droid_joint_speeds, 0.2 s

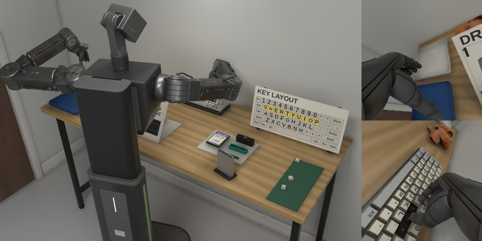R joints 65 35 -70 62 93 -64 -51, 605 -194 46, -4 -12 -99, 35 93 -13, 14, tips 12 20 104, 13 56 104, 5 37 62, -8 34 55, -18 33 50. L joints 123 99 -102 133 74 -81 44, 396 384 275, 0 0 -100, -98 -18 0, 81, tips 13 10 103, 18 -89 104, 3 -90 105, -11 -90 102, -24 -88 86. Torso joints 714. Base. Camera -1190 -652 1096, 79 27 -54, 30 -95 -5

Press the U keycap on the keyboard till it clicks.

[-0.09, 0.20, 0.19, 0.23, 0.19, 0.09, -0.09, 0.79, 0.000, 0.000, 0.000, 0.001, 0.005, 0.005, 0.000, 0.000, 0.000, 0.000, 0.000, 0.000, 0.000, 0.000, 0.000, 0.00, 0.01, 0.01, 0.01, 0.00, 0.00, -0.01, 0.00, 0.000, 0.000, 0.000, 0.000, 0.000, 0.000, 0.000, 0.000, 0.000, 0.000, 0.000, 0.000, 0.000, 0.000, 0.000, 0.000, 0.000, 0.000, 0.00]
